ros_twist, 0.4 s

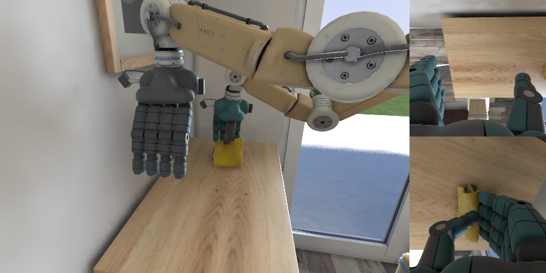R 600 -405 1057, 11 -17 -98, 23 -95 19, 0, tips 0 -9 175, 43 13 183, 14 13 183, -14 13 183, -43 13 183. L 680 -6 1196, 0 0 -100, 0 -100 0, 156, tips 0 97 180, 43 -93 183, 14 -93 183, -14 -93 183, -43 -93 183. Camera 506 472 1423, 19 -91 -38, -98 -20 0

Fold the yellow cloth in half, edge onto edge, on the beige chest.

right_twist: {linear: {x: -0.002, y: 0.010, z: 0.000}, angular: {x: -0.01, y: -0.01, z: -0.01}}
right_gripper: {position: 0.000}
right_thumb: {thumb_x: 0.000, thumb_y: 0.000, thumb_z: 0.000}
right_index: {index_x: 0.000, index_y: 0.000, index_z: 0.000}
right_middle: {middle_x: 0.000, middle_y: 0.000, middle_z: 0.000}
right_ring: {ring_x: 0.000, ring_y: 0.000, ring_z: 0.000}
right_little: {little_x: 0.000, little_y: 0.000, little_z: 0.000}
left_twist: {linear: {x: 0.001, y: -0.001, z: -0.001}, angular: {x: 0.00, y: 0.00, z: 0.00}}
left_gripper: {position: 0.156}
left_thumb: {thumb_x: 0.000, thumb_y: 0.000, thumb_z: 0.000}
left_index: {index_x: 0.000, index_y: 0.000, index_z: 0.000}
left_middle: {middle_x: 0.000, middle_y: 0.000, middle_z: 0.000}
left_ring: {ring_x: 0.000, ring_y: 0.000, ring_z: 0.000}
left_little: {little_x: 0.000, little_y: 0.000, little_z: 0.000}
